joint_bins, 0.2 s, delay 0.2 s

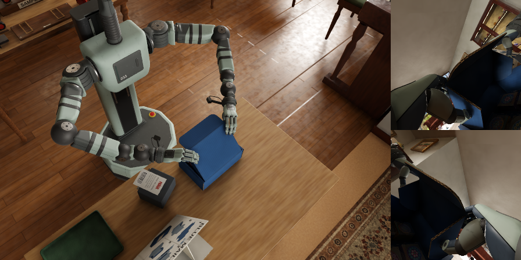R joints 101 42 54 96 -25 10 -77, 633 -56 915, 51 57 -64, 54 37 75, 45, tips 12 11 104, 18 68 106, 4 68 105, -10 68 102. L joints 88 57 76 98 -12 0 -86, 628 139 916, 53 -55 -65, -56 35 -75, 44, tips 12 -11 105, 17 -67 105, 3 -68 105, -10 -69 102. Torso joints 603. Base. Camera 1063 -432 2017, -40 36 -84, 66 75 1

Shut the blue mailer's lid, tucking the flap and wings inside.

123 128 126 129 118 131 117 132 128 128 128 128 128 128 128 128 128 128 128 128 123 127 126 130 118 131 117 130 128 128 128 128 128 128 128 128 128 128 128 128 128 128 128 128
